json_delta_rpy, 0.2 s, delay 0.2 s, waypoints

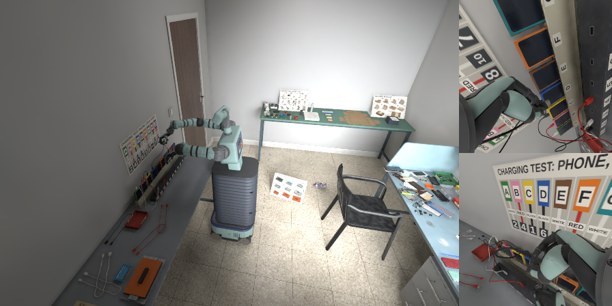R 576 155 1141, -23 69 -69, 97 20 -12, 0, tips 15 33 91, 16 44 91, 5 38 54. L 574 152 960, 8 91 -42, -99 12 7, 2, tips 14 -31 104, 15 -46 105, 3 -44 105. Base. Camera -325 1643 2147, 18 -81 -55, -98 -21 -1

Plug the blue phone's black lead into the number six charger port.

{"right": {"position": {"x": 12.8, "y": -32.4, "z": -96.3}, "rotation": {"roll": -0.5, "pitch": -0.1, "yaw": 0.2}, "thumb": {"thumb_x": 0.6, "thumb_y": 3.4, "thumb_z": -1.9}, "index": {"index_x": 0.5, "index_y": -3.0, "index_z": -1.4}, "middle": {"middle_x": 0.0, "middle_y": 0.0, "middle_z": -0.1}}, "left": {"position": {"x": 10.4, "y": -27.3, "z": -93.3}, "rotation": {"roll": -0.1, "pitch": 0.0, "yaw": -0.2}, "grip": 0.00, "thumb": {"thumb_x": 1.5, "thumb_y": -22.1, "thumb_z": -10.6}, "index": {"index_x": 1.0, "index_y": 15.0, "index_z": -6.0}, "middle": {"middle_x": 1.2, "middle_y": 7.0, "middle_z": -4.8}}, "base": {"forward": -0.1, "left": -0.6, "turn_left": 0.0}}
